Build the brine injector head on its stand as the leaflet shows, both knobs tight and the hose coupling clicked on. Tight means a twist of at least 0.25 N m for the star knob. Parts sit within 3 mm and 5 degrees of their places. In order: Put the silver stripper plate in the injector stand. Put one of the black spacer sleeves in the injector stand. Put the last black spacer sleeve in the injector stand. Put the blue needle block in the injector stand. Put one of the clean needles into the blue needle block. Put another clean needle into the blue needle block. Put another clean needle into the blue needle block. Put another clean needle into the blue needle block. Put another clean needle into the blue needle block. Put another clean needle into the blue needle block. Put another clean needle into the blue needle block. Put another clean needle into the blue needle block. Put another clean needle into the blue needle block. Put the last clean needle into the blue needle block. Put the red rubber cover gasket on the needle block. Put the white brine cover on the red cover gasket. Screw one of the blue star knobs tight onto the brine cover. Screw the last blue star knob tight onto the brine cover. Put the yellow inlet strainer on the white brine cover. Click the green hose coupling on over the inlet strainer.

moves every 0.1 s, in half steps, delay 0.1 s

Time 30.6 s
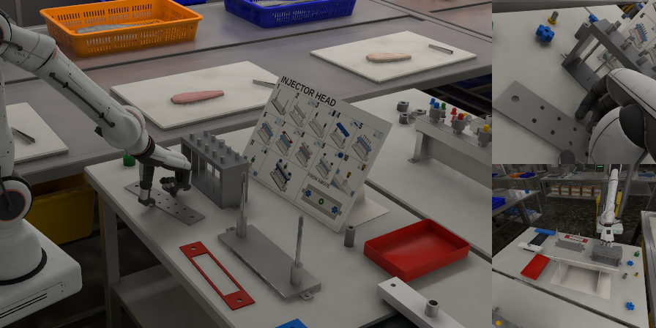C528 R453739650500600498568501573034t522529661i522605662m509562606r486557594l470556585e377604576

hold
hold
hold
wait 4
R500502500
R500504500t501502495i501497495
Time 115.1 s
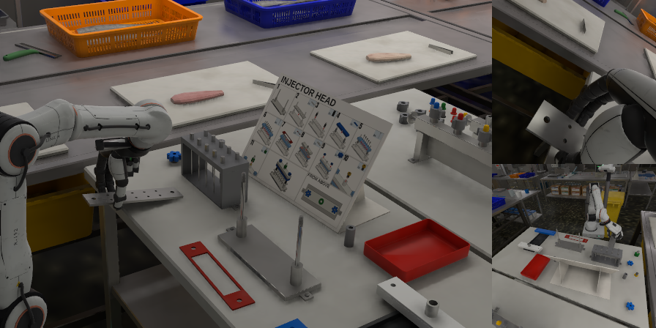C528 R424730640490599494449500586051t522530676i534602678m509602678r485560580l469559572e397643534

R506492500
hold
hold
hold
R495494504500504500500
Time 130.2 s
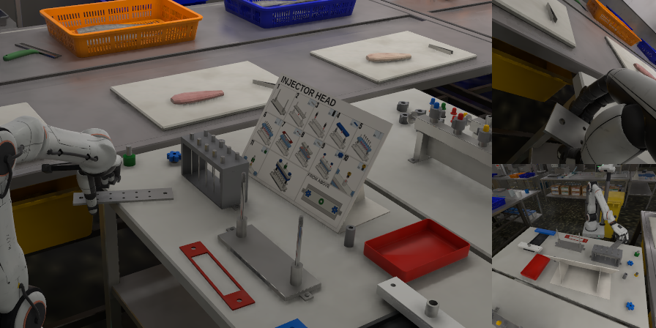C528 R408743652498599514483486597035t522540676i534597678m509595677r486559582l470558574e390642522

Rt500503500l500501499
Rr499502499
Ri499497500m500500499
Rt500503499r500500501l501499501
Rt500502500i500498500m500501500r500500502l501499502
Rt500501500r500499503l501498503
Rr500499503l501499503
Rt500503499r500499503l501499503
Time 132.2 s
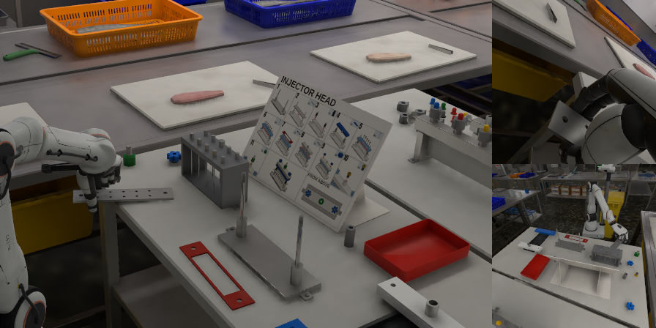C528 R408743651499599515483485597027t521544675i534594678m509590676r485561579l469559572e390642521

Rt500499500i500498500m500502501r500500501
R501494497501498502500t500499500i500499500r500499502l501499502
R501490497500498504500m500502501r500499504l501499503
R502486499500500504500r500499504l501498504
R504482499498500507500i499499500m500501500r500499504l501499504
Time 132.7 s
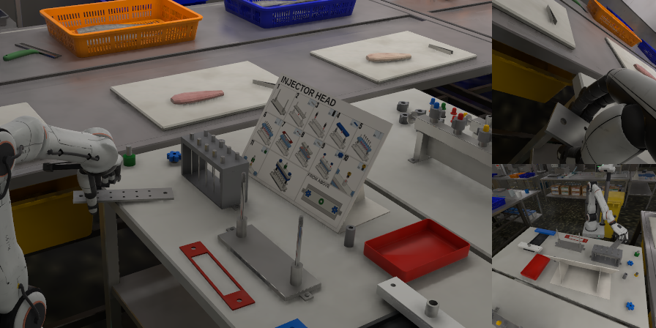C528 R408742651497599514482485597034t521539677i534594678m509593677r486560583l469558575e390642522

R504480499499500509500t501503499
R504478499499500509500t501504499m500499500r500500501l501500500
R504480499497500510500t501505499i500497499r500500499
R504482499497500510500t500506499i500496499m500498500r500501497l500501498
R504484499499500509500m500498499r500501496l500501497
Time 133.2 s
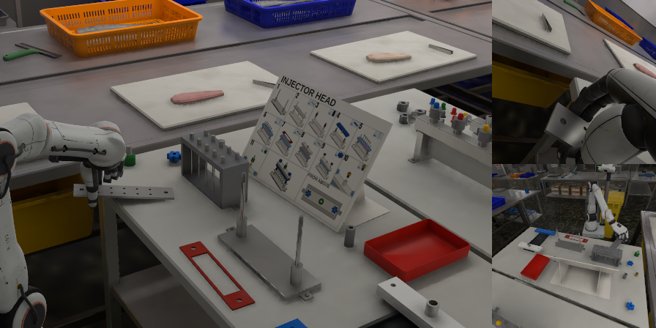C528 R408737651489599513484485598033t522540676i534595678m509593678r486559585l470557577e390642522

R504482499499500509500t500506499i499495499m500498499r500501496l500501497
R504480499497500510500r500501497l500501497
R502482499497500508500t500505499
R502486499498500507500t500503499i500497499
R504488499m500501500l501500501
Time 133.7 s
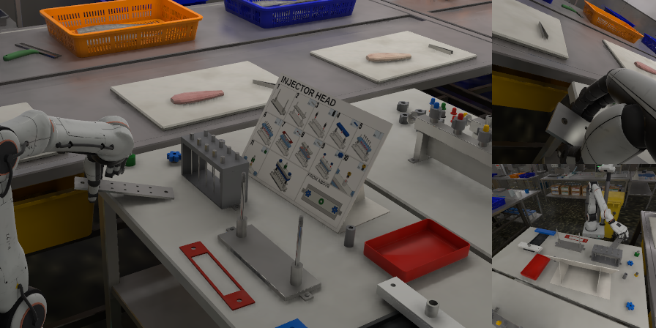C528 R408734651481598511485486598030t522541676i533594678m509591677r486560580l469559573e391642524

Rt500502500r500500501l501499502
Rt500504499r500499502
Rt500506499i500496499m500499500r500500501l501500500
Rr500501499
Rr499501498l500501498
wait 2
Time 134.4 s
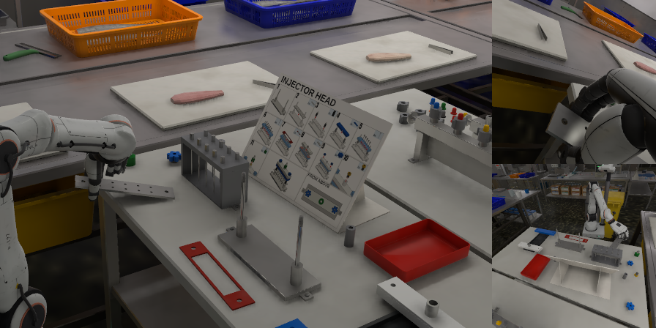C528 R409733651480597511485486598030t521541676i534594678m509591677r486561581l469559573e391642524

R499498498t500504499
Ri499497499l501500501
Ri499497500r500500501l501499501
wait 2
R499496503499502503500
R497494508499506503500
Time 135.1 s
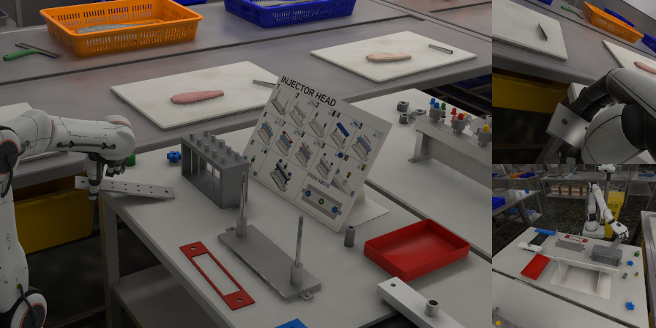C528 R409733651480597511485486598031t521541676i533594678m509591677r485560581l469558574e391642524

R494492517501510502500t501503499m500501500l501500501
R492490524501514502500t501503500i500497499r500500501
R491490527501516502500t501503500r500499502l501500502
R493490526501518502500t501504499r500499501
R495490527501518502500t501505499l501500500
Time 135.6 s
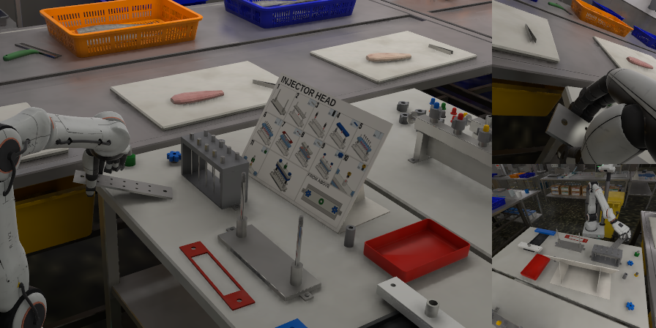C528 R407732657479597513496486599032t521540676i534594678m509592677r486560583l469558575e391642525

R498490529501516502500t501504499r500500499
R500492528501516504500t501504499m500499500l500500499
R502492527501518504500t501505499i499496499r500501498
R502490527501518502500r500501498l500501499
R504490528503516501500r500501498l500501498
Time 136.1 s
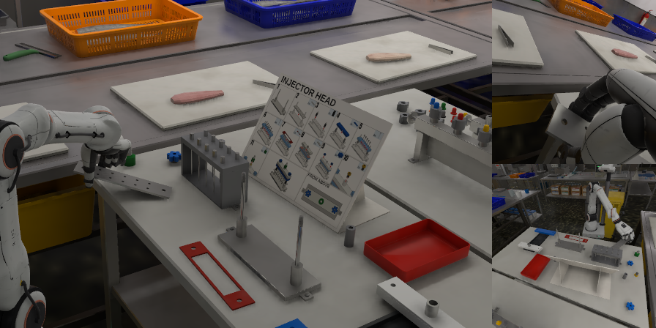C528 R406731666478596516513487598031t522541676i534594678m509591677r486560582l469558575e392642528

R508490527503516501500
R512490525501518502500
R516492524501518502500
R517494523502516499500
R519496523502516499500
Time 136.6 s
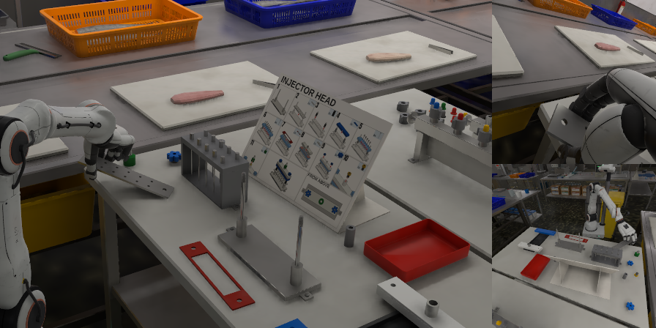C528 R408729674479596520529487595031t522541676i533594678m509591677r486560580l469559573e393642533

R519496523502518499500
R521494522502518499500
R522494517499516498500
R523496517499516498500
R524494519502518499500
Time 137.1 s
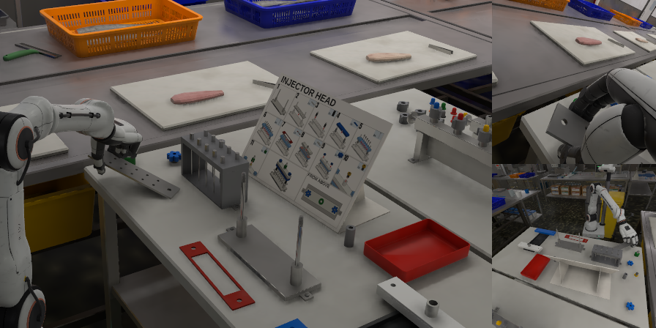C528 R413729681483596523544487589030t522541676i533594678m509591677r486560580l469559573e394643538

R523496517502518499500
R523494517502516499500
R518496513500512500500
R511498507499508498500
R505496502
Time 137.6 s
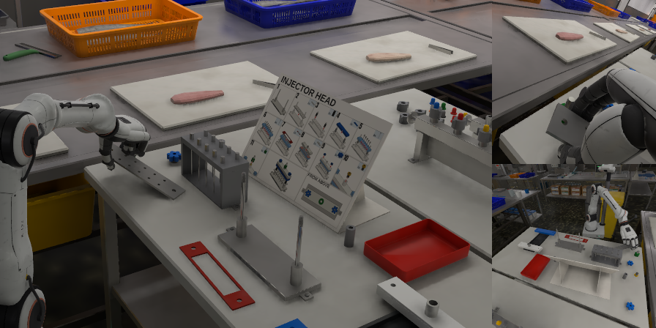C528 R419729686486596525557487581030t522541676i533594678m509591677r486560580l469559573e395644543

hold
hold
hold
R504496499500504500500
R508496503500506500500
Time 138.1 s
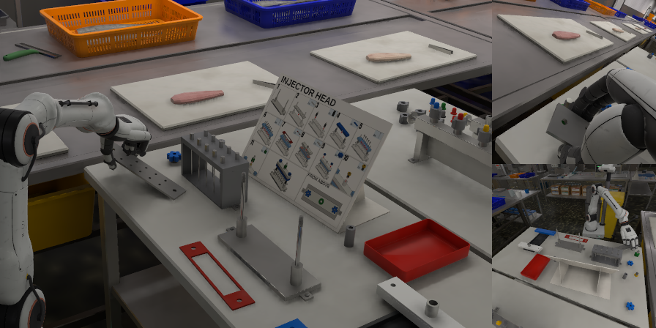C528 R420729687487596526558486580030t522541676i533594678m509591677r486560580l469559573e395644543

R512496508500508500500
R514494514500512500500
R515496516500514500500
R515496518502514499500
R515496516502514499500
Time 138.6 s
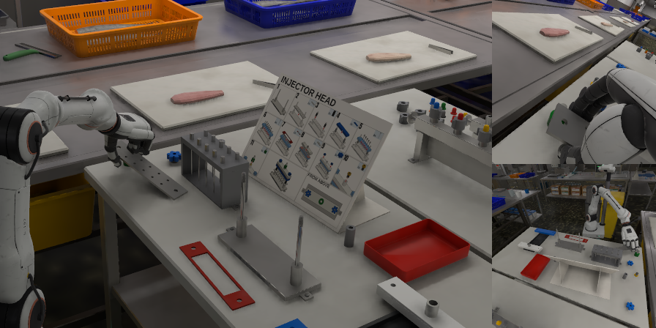C528 R423729691490596527566487574030t522541676i533594678m509591677r486560580l469559573e395645547

R516494513500514500500
R516496513500514500500
R515496516501514497500t500504499
R512496515501512497500
R508496514499510498500
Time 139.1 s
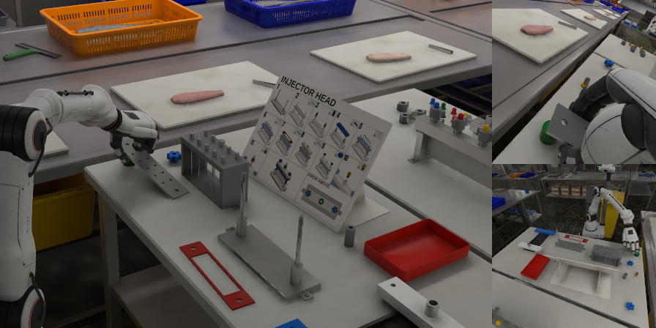C528 R428729696494596528575486564030t521541676i533594678m509591677r486560580l469559573e396647553

R502498510499506498500
R496498506
R496496500
hold
R499496498500500500500
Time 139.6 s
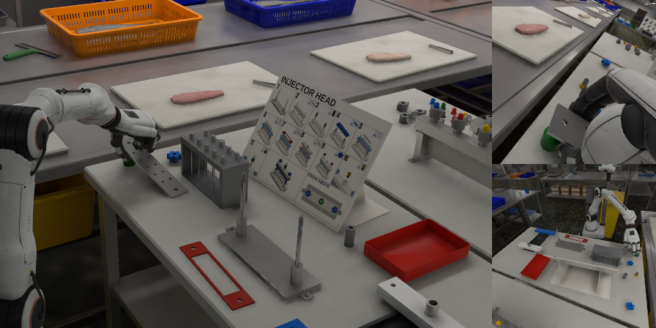C528 R428730698495596528578486562030t521541676i533594678m509591677r486560580l469559573e396648557

hold
Rt501505500r500501499
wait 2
R499498498499500498500t501504499
R499500498497500497500t501502499i500497499r500499501l501500501
R499500498t501501500i500498500m500501501r500499503l501499503
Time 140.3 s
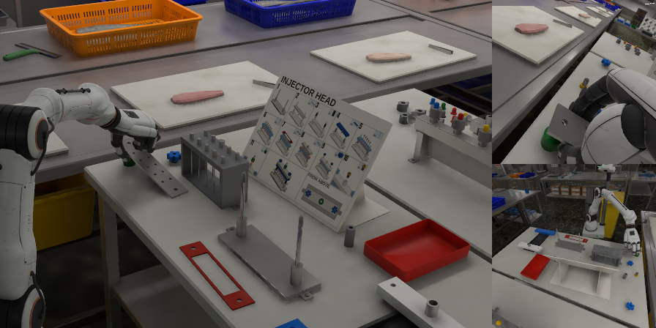C528 R428730699496596527578486562030t521541676i533594678m509591677r486561580l469559572e396648557

R499500498499500498500t501501500r500498504l501498504
R499500498499500498500t501503500m500501500r500499504
R499502498497500499500t501502500l501499502
R499504498497500499500i500499500m500501500r500499502l501500502
Rt501500500r500499502l501500502
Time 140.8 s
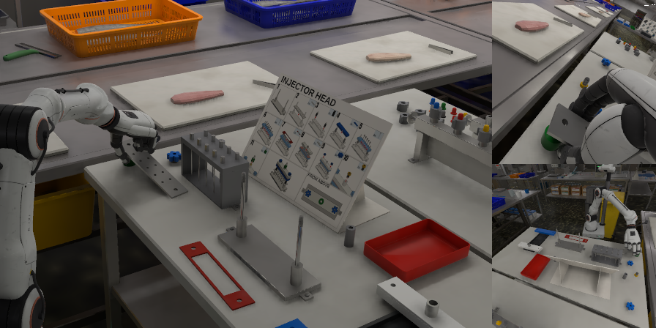C528 R428731699498597525577486562032t521540677i533594678m509592677r486559585l469557577e395649559

Rt500501500i500499500m500500501r500499503l500499503
Rr500499503l500499503
Rr500499503
Rr500500503l501500502
R499500498r500500501
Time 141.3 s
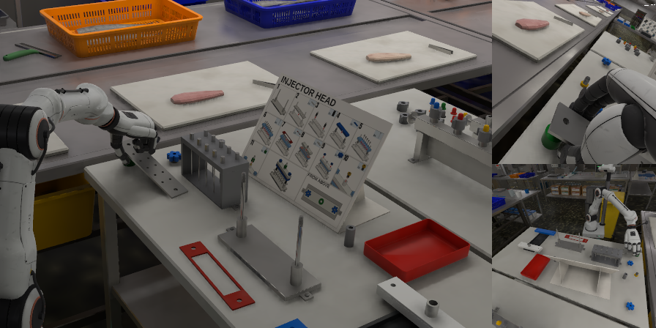C528 R428732699498597525577486562031t522541677i533593678m509593678r486557589l470556581e395649559

Rr500500499l500500499
Rt500499500i500501500m500501500
Rt500498500i500502500m500502500
Rt500497500i500503500m500503500
Rt500496500i500503500m500504500l500500501
Rt500496500i500503500m500504500r500500502l500500502
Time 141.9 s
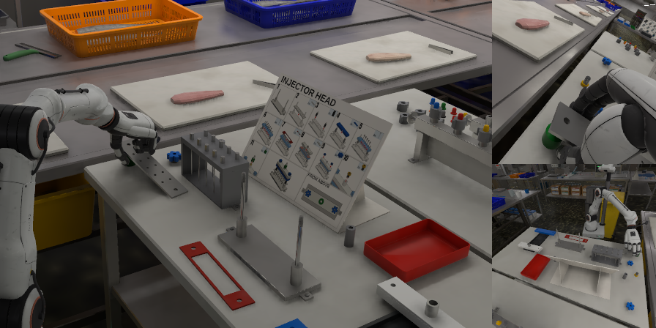C528 R428732699498597525577486562035t521539677i533596678m509595678r486557589l469556580e395649559

Rt500497500r500500503
Rl500500503
Rr500500503
Rt500498500i500502500m500502500l501500502
Rt500497500i500503500m500503500
Rt500497500m500502500
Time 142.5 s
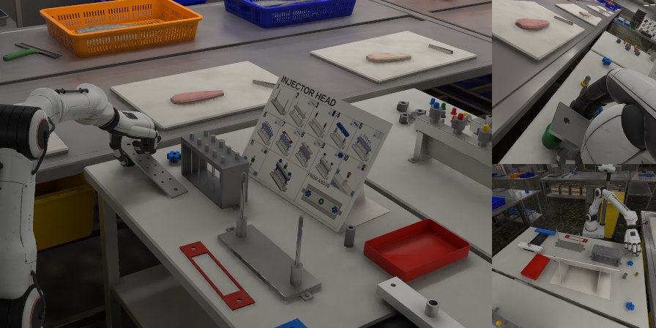C528 R428732699498597525577486562043t521535677i533599678m509599678r486557593l470556584e395649559

hold
Rt500498500i500502500m500501500
Rt500497500i500503500m500503500
hold
hold
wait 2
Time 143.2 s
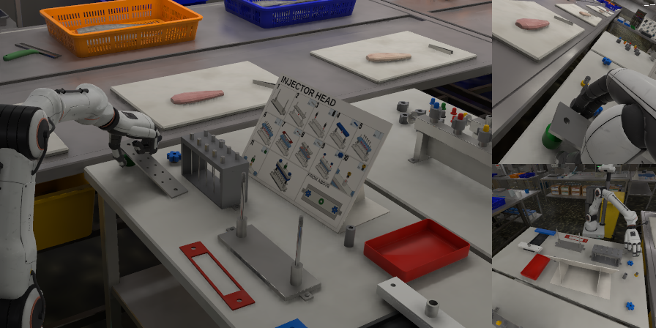C528 R428732699498597525577486562053t521530677i533604678m509604678r486557593l470556584e395649559

R504498494500498500500
R508498488503496501500t501498500i500501500m500501500
R514498480503496503500
R520498473503494503500t500498500i500501500
R521500471503494501500
R521500471503496501500
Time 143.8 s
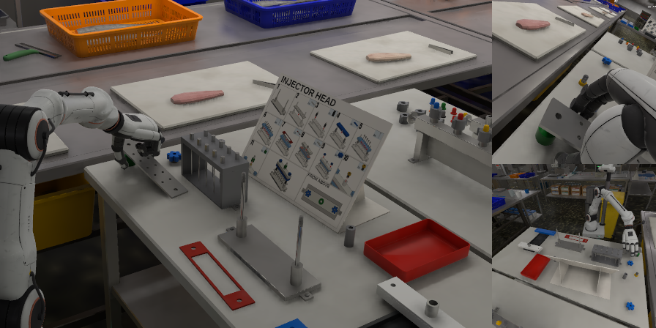C528 R430732695496596526575486565055t522528677i534605678m509605678r486557593l470556584e396647555

R522502473
R523504476
R523504476
R521504477
R521502475
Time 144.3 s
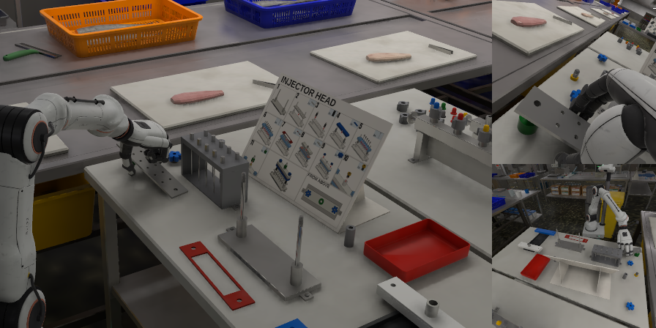C528 R436734689495596527574486566056t521528677i534605678m509605678r486557593l470556584e397646550

R521504475
R518502480
R514502486
hold
hold
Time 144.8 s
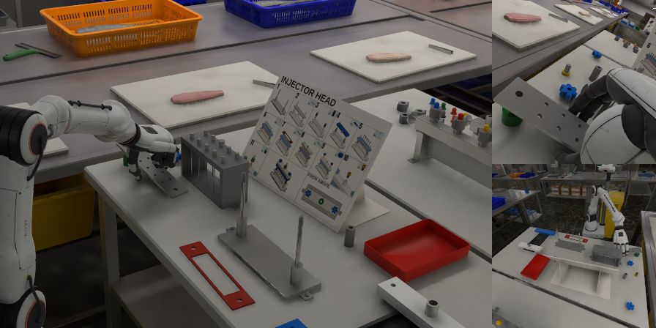C528 R441735684495596527574486566056t522528677i534605678m509605678r486557593l470556584e398645547

hold
hold
R499502498
Rt498499500
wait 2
Rt499502500i500498500m500498500
Rt500506499i500497499m500496499r499500498l500500498
Rt500511498i500494499m500494498r499500496l500500496
Rt501518497i499491499m500492498r500500496
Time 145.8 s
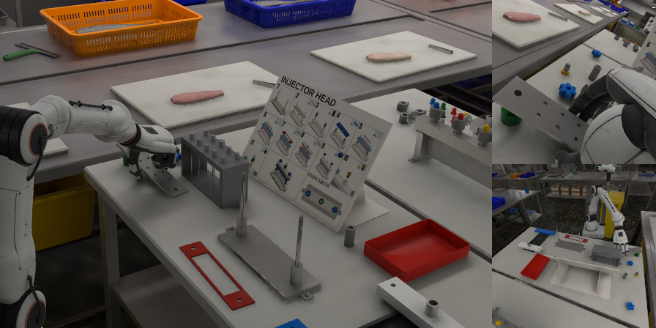C528 R441735684494596527574486566049t522531676i533602678m509602678r486557592l470556583e398645547

Rm500493498r500500496l501501496
Rt499492502i500502501m500503501r500500503l500500503
Rt499488503i501504501m500506502r500500503l500500502
Rt499487502m500507502
Rt499493501i501500500m500500501r500500502l500500502
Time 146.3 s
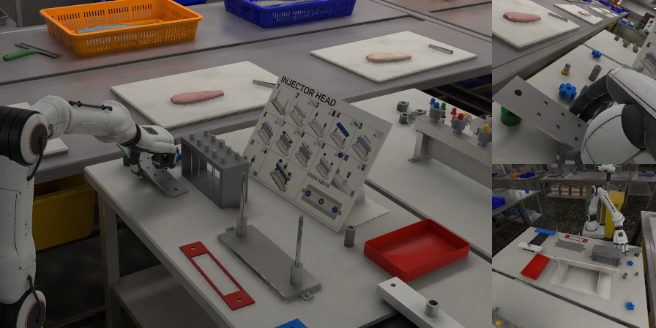C528 R441735684495596527574486566046t522534677i534601678m509601678r486557592l470556583e398645547

Ri500498500m500498500
hold
Rt499501500l501499501
Rt500506499i499497499m500498499r500500499l501500499
Rt500512498i499494499m500495499r500500496l501500496
Rt501516497i499492498m500493498
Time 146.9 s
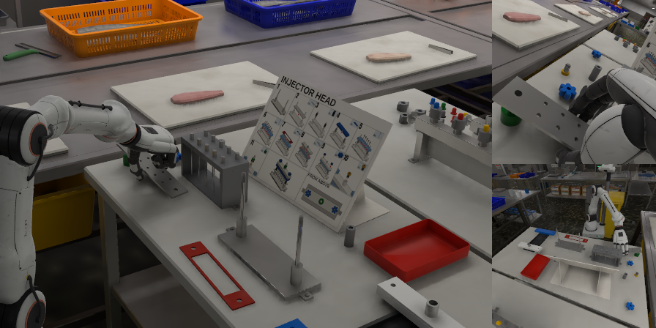C528 R441735684495596527574486566044t522534676i534599678m509599678r486557593l470556584e398645547

Rt501511498r500500496l501501496
R499496498t500502500i500496500m500499500r500500496l501501496
Rt500500501i500497500m500501501r500500496
Rt500503499i500495499m500499500r500501496l500500497
Rt500506499i499494499r500501496l500501497
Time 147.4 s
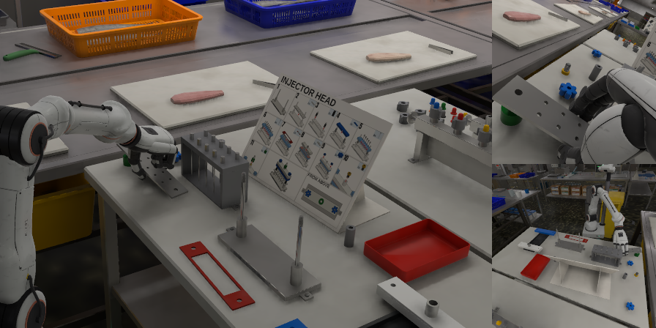C528 R441735684495596527574486566036t522540676i534598678m509596677r486557586l470557578e398645547

Rt501510497i499492498m500496498r500501496l500501497
Rt501512497i499492498m500495498l500501497
Rt501513497i499491498r499501497l500501498
Rt501513497i499491498r499502498l500501498
Ri499492498m500496499
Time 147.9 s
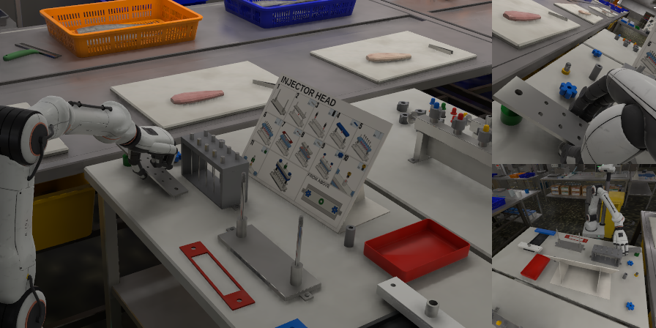C528 R441736684495596527574486566028t522545674i533595677m509592676r486558581l469559573e398645547

Ri499491498m500495499r500502499
Rt500508498m500496499r500502499
Rt501507499i499492499
Rt501506500i500493499m500498500
R500490496t501505500i500494499m500499500
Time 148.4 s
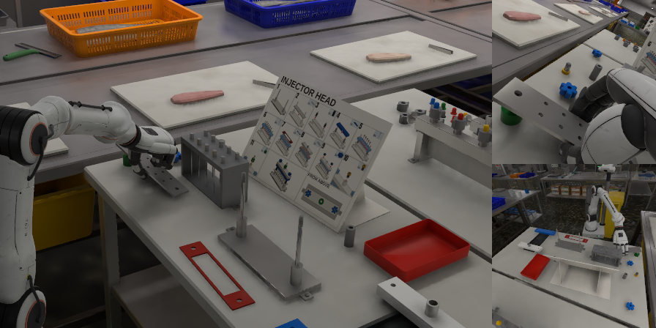C528 R441736684495596527574486566027t521544675i533594678m509591676r486561580l469559572e398645547

R500488496t501504500i500496499
Rt501502499i499497499m500500499
Rt501501499i499498499m500501500
Rt501499500i500499500m500502501r500500501l500500501
Rt502500500r500499503l501499503
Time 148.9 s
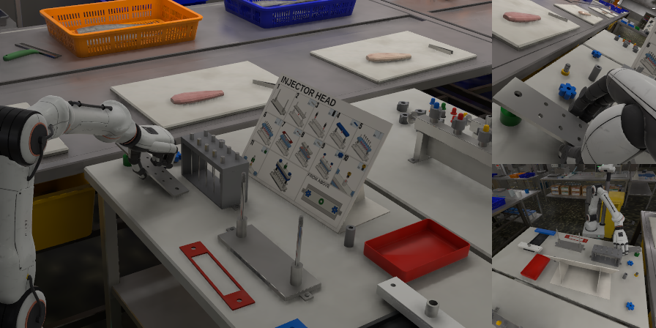C528 R441735684495596527574486566031t521541676i533594678m509593677r486561580l469559572e398645547

Rt502504500i500497500m499499500r500499502l501499502
Rr499500500l501500500
Rt501506499m500497499r499501498
Rt501505499m500498499
Rt501503499r500500501l500500501
Ri500497499m500499499l501499502
Rt500501500i500499500r500500501l500500501
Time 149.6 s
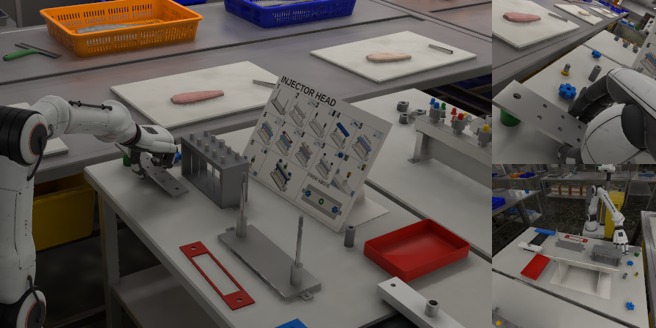C528 R441735684495596527574486566034t521539676i534595678m509594678r486560582l469559574e398645547

Rt500501500i500501500m500500501r500500499l500500499
Rt500499500m500501500
Ri500502500m500502500
Rt500499500
Rt500502500
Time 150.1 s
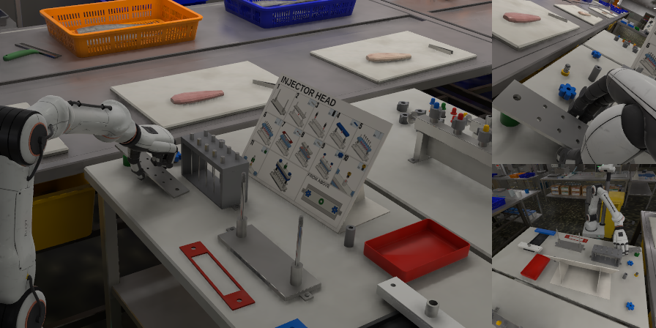C528 R441734684495596527574486566040t521536677i534597679m509596678r486560581l469558574e398645547

Rt500498500i500504500m500504500
Rm500504500
Rt501498499m500504500
Rt501501499i500499500m500499500
Rt501497500i500502500m500503500r500499503l501500502
Rr500499505l500500505
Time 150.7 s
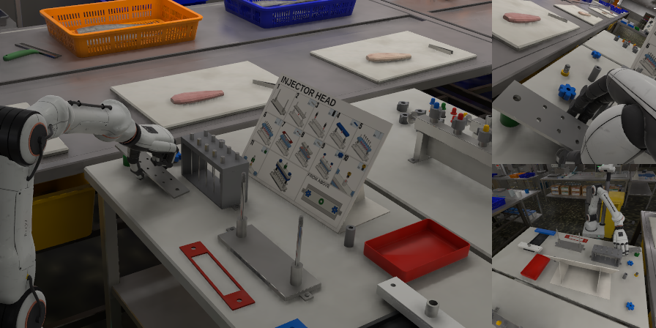C528 R441734684495596527574486566046t522534676i534601679m509601678r486560581l469558574e397645547

Rt500496501m500503500r500499505l501499504
Rl502496505
Rr500500503l501497505
Rr500500503l501499505
Rr500500503l500501504
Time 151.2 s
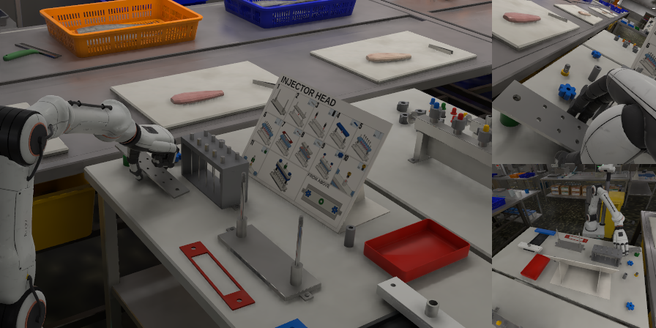C528 R441734684495596527574486566052t522530677i534603679m509603678r486558587l470555580e398645547

Rr500500503l500500502
Rr500500503
hold
Rr500499502l501500501
R499502498
hold
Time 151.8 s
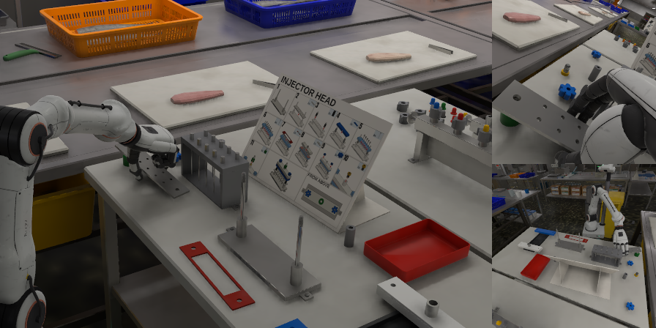C528 R441734684495596527574486566052t522530677i534603679m509603678r486558593l470555585e398645547

hold
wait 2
R501500497499498503500
R501502497497496503500
R502500499497496503500t499499500
R501500497497496503500
